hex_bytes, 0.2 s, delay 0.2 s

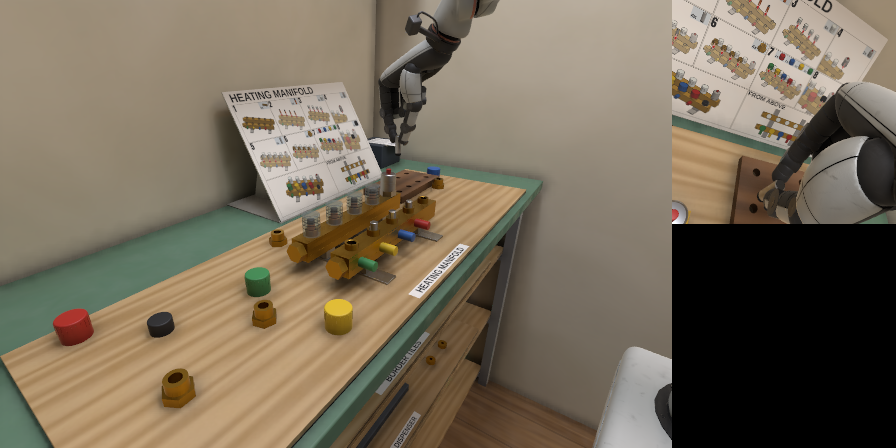R 136 151 816, 0 100 1, -54 -1 84, 0, tips 21 53 176, 23 82 178, 9 61 97, -14 57 86, -30 58 78. Base. Camera 321, -1 41 91, 100 2 0

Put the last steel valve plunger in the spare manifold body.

9F06857FD8018057E8FF88008008008008008008008027F28018047F17FD80A7F4800800800
